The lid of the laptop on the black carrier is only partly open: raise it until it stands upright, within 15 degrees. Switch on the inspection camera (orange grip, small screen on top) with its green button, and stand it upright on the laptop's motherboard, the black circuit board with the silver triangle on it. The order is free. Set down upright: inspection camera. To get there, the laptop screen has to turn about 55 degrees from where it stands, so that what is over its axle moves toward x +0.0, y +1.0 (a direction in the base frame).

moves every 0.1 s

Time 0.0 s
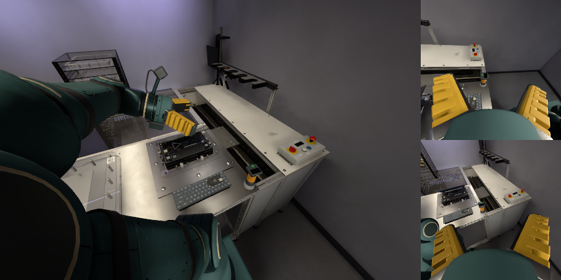C541 R582550249497541591599488508087e531529138 L490554332590539519521499402087e474519245

hold
Le493503497
Le481507492
Le474511490
Le471513490
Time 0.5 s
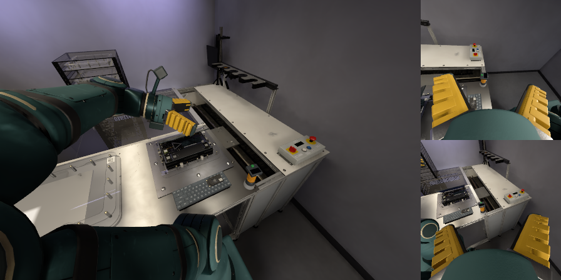C541 R582550249497541591599488508087e531529139 L490554332590539519521499402087e468522242

Le471514491
Le471514492
Le471516494
Le471517495
Le472518497
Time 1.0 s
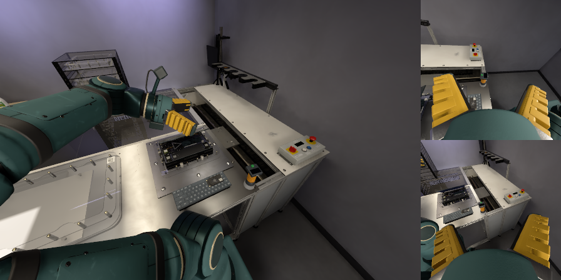C541 R582550249497541591599488509087e531529139 L490554332590539519521499402087e452530239

Le472519498
Le472519500
Le473519501
Le474520502
L500501500e476520503
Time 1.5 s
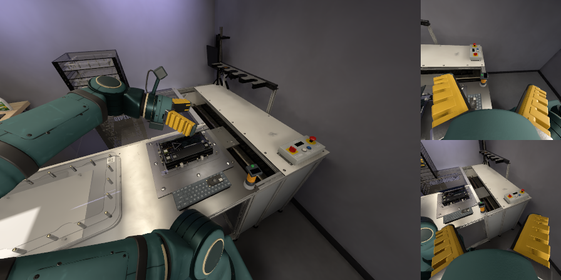C541 R582550249497541591599488508087e531529139 L490554332590539519521499402087e436541239

L499506505499495501500e488511501
L497513511498490501500
L496520516497486502500
L495524520496483502500
L494526522496482502500
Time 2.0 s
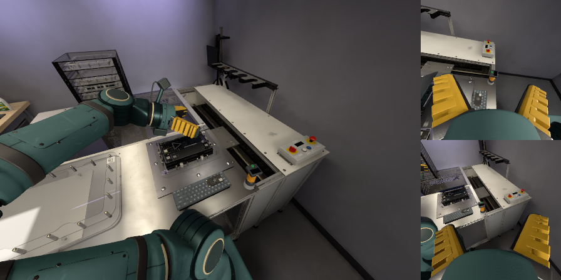C541 R582550249497541591599488508087e530529139 L488564340582543537543495410087e436541238

L494526521496482502500
L493526521496481502500
L494525521496481503500
L494526522496481503500
L494526521496482502500
